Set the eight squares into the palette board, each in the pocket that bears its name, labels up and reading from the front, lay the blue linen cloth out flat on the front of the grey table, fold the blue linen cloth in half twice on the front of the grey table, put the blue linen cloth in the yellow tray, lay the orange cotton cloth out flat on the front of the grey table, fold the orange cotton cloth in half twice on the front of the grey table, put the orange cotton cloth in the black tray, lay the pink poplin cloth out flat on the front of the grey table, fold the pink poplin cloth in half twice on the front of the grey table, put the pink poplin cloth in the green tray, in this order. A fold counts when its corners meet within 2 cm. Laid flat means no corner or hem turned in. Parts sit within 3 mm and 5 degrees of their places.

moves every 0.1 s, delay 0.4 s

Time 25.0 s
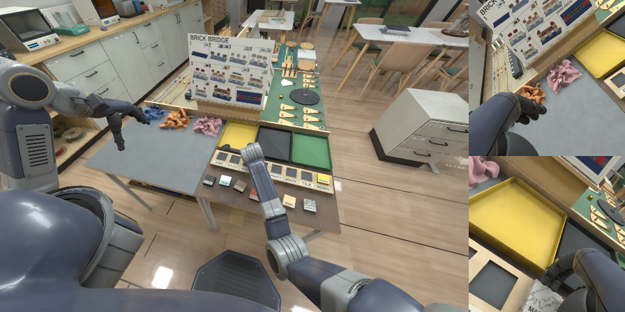C551 R517654364496600508527493596043t515518624i524576625m506576625r490543556l478541551e536626262 L424586337500600500474500403096t515512623i521394624m504394625r487393622l472396602e389596275 E515551

R500501500495500498500
R500501501495500497500
R500501501496500497500
R501500501
R501500500
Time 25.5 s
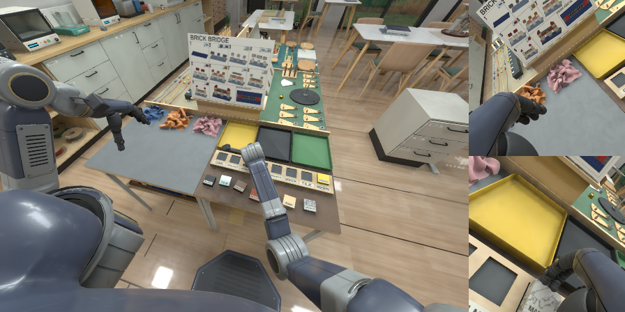C551 R518654363497600505527496596043t515518624i524576625m507576625r490543556l478541551e536626262 L424586337500600500474500403096t515512623i521394624m504394625r487393622l472396602e389596274 E515551

hold
hold
Rt501508499i500497499m499496499
Rt500501500i500500501m500499500
Rt500499500i500502500m500502500
Rt500498500i500503500m500503500
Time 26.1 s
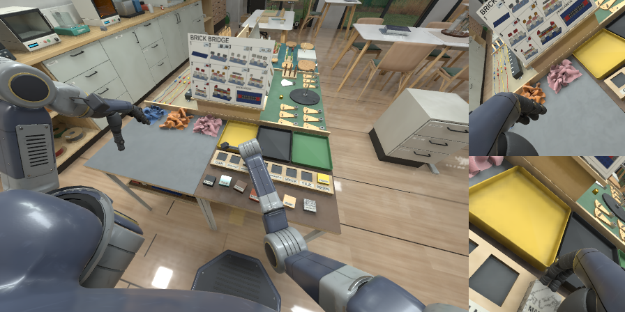C551 R518655364500600500527500596043t515518624i524576625m507576625r490543556l478541551e535624266 L424586337500600500474500403096t515512623i521394624m504394625r487393622l472396602e389596275 E515551

Rt500497500i500504500m500504500
Rt500493500i500507500m500507500r500499502l500499501
Rt500491500i500508500m500508500r500500504l500498505
Rt500494500m500506500r500499504
hold
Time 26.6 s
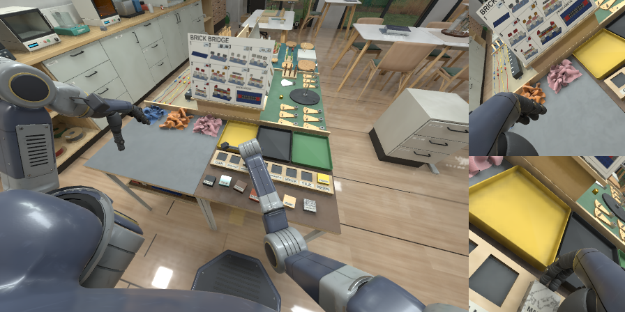C551 R518655364500600500527500596049t515515624i524579625m506578625r490543556l478541551e535624266 L424586337500600500474500403096t515512623i521394624m504394625r487393622l472396602e389595274 E515551

Rr500497504l501500502
hold
Rr500499504l500500502
R500496499r500500502l500500502
R500489499r500500502
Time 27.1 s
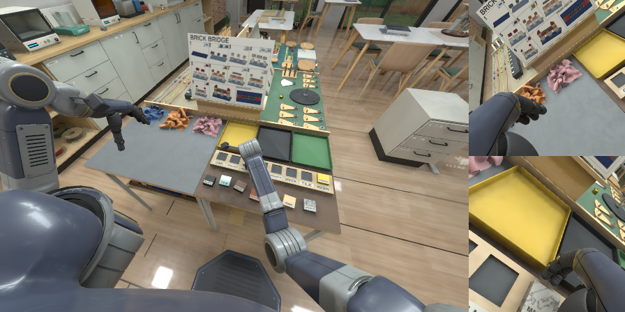C551 R518655364500600500527500596066t515507624i524587626m506587625r490542561l478539556e535624266 L424586337500600500474500403096t515512623i521394624m504394625r487393622l472396602e389596274 E515551

R498482492500501500500r500500501l500500502
R494480481500504500500e493502492
R490485470500506500500
R488493462500508500500
R488498457499509500500
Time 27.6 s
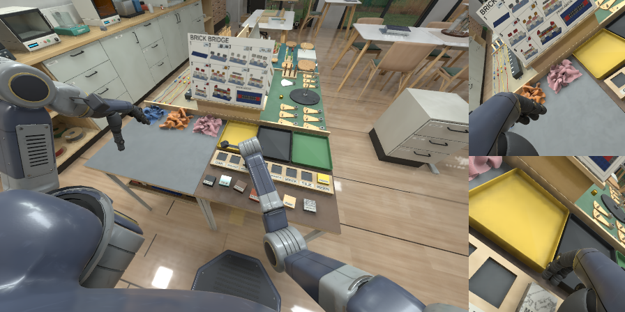C551 R518652363500600500527500596066t515506624i524587626m506587625r490540566l479539558e535624266 L424586337500600500474500403096t515512623i521394624m504394625r487393622l472396602e389596274 E515551

R488500456499509500500
R488502459499508500500
R489507466499507499500
R493511477499505499500
R498514489
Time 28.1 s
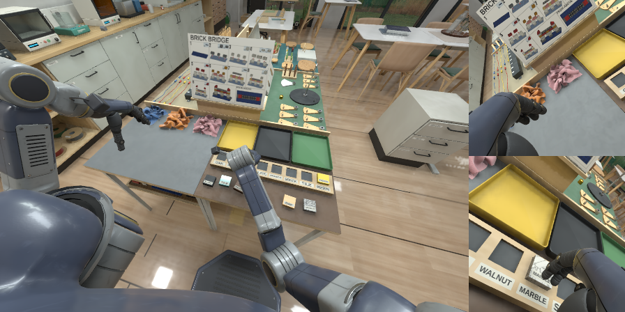C551 R512647345500600501540500592066t515506624i524587625m506587625r490540566l478539560e533628257 L424586337500600500474500403096t515512623i521394624m504394625r487393622l472396602e389596275 E515551

R500511497
hold
hold
hold
R500502499
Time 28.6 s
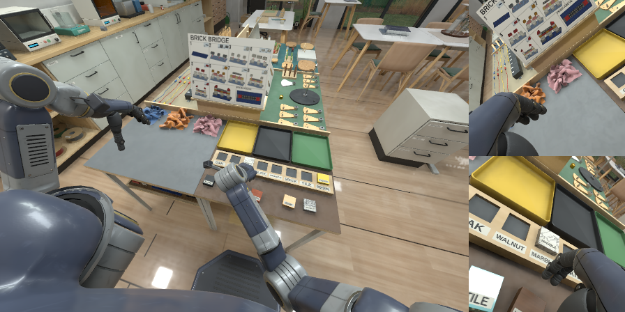C551 R508652333501600500548500588066t515506624i524587625m506587625r490540566l478539560e535632249 L424586337500600500474500403096t515512623i521394624m504394625r487393622l472396602e389596275 E515551

R500506499
R500510498
R500512497
R500513497
R500512498
R500508500
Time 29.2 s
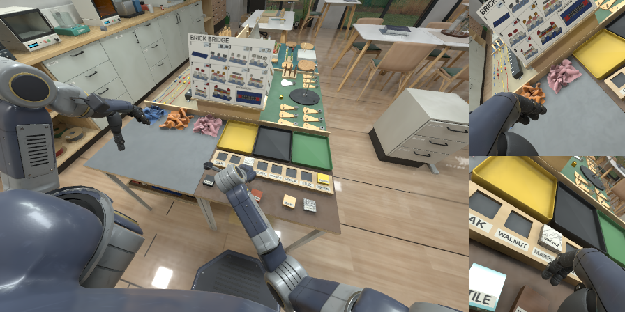C551 R508654333500600500548500588066t515506624i524587625m506587625r490540566l478539560e535632248 L424586337500600500474500403096t515512623i521394624m504394625r487393622l472396602e389596275 E515551

R501504500
R501501500
hold
hold
Rt500505500i500496500m500496500
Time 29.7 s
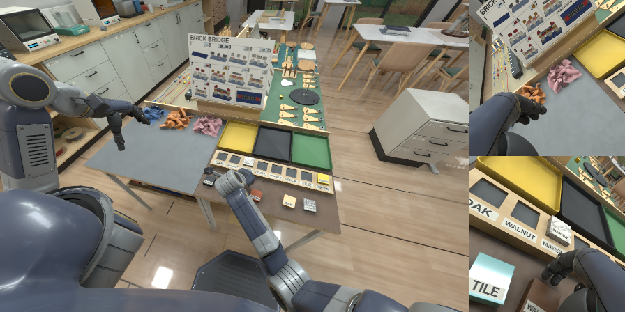C551 R507660332501600499548500588066t515506624i524587625m506587625r490540566l478539560e537633247 L424586337500600500474500403096t515512623i521394624m504394625r487393622l472396602e389596275 E515551

Rt500513500i500488500m500488500
Rm500488500
Rt500503500i500499500m500499500
Rt500509499i499497500m500497499r500501498l501500498
Rt501518497i499493499m500493498r500500497
Rt501521495i499489498m499489497r500500497l501500497
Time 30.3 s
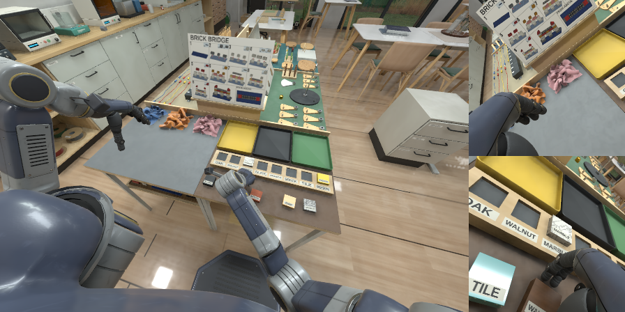C551 R508661333500600500548500588055t515512624i524582626m506582625r490540566l478539560e537633247 L424586337500600500474500403096t515512623i521394624m504394625r487393622l472396602e389596275 E515551

Rt502521496i499488498m499488497r500500497
Ri499488498r500500497l501500498
Rr500500497l500500498
Rt501519496i500489499m500490498r500500497l500500498
Rt501517497i500491499m500491498l500500498
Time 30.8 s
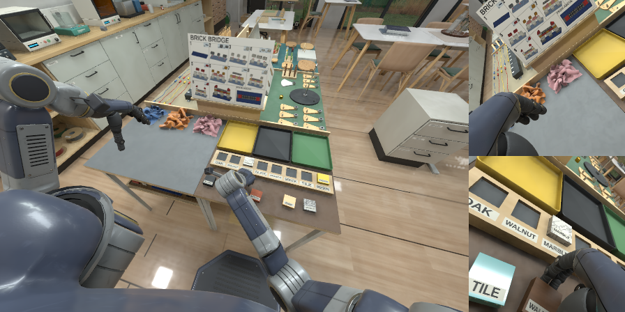C551 R508661333500600500548500588043t515519624i523577625m506577625r490540563l479539557e537633247 L424586337500600500474500403096t515512623i521394624m504394625r487393622l472396602e389596275 E515551

R501492499t500515497i500492499m500492498r500501497l500501498
R501483500t500513498i499493499m500493499l500501498
R501472501t500512498i499494499
R500466504m500494499r499501499l500501499
R497474518500497500500t501511498l500501499
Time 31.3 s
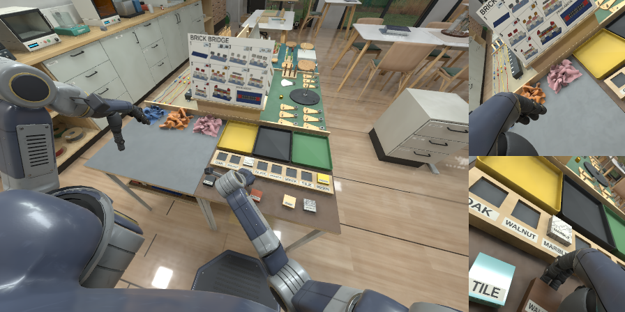C551 R508661333500600500548500588043t515519624i524577626m506577625r490540559l479539554e537633246 L424586337500600500474500403096t515512623i521394624m504394625r487393622l472396602e389596275 E515551

R494487532500493500500r499502499
R493496540500492500500i500495499
R493498543501492500500t501513498i500494499
R493498544501492501500t501514498i500493499m500493498
R493499544501492501500t501515497m500492498
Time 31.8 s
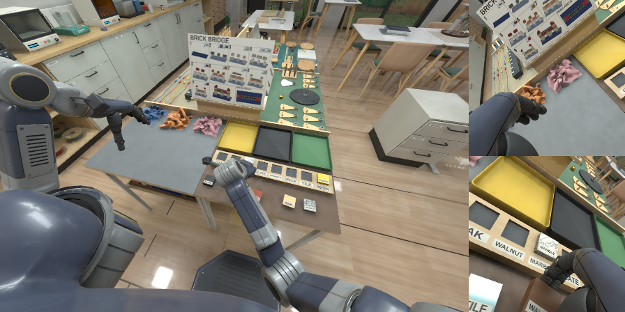C551 R507648337500600500546500589044t515518624i523577626m506577626r490541556l478541552e533630253 L424586337500600500474500403096t515512623i521394624m504394625r487393622l472396602e389596275 E515551

R494505539501493500500i499493499
R496511530501495500500
R498514515
R499513502
R500508497
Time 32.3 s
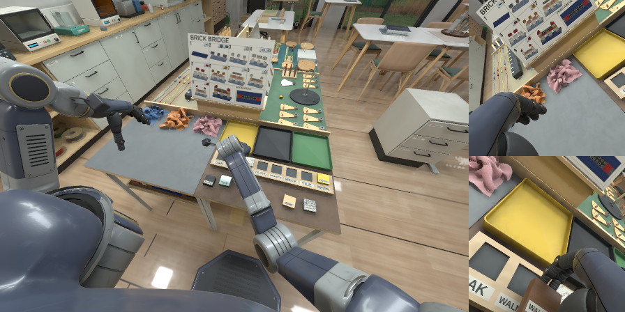C551 R503647360500600499532501595043t515518624i524576625m507576625r490543556l478541551e528620268 L424586337500600500474500403096t515512623i521394624m504394625r487393622l472396602e389596274 E515551

R501503498
R501500499
hold
hold
R501501499503499500500
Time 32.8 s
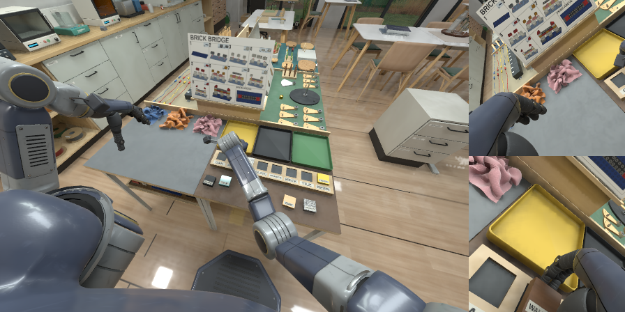C551 R501653368500600500528500596043t515518624i524577625m507576625r490543556l478541551e528616272 L424586337500600500474500403096t515512623i521394624m504394625r487393622l472396602e389596274 E515551

R501503499506499500500
R501503499506500500500
R501503498504500501500
R501502498
R501502498
